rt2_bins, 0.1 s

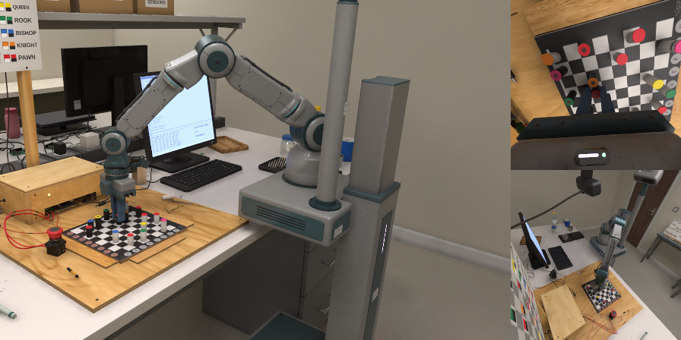R 426 444 36, 0 1 -100, -99 11 0, 15. Base. Camera -580 1248 622, 53 -78 -33, -82 -57 6

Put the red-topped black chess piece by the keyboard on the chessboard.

0 128 128 128 128 128 128 196 128 128 128
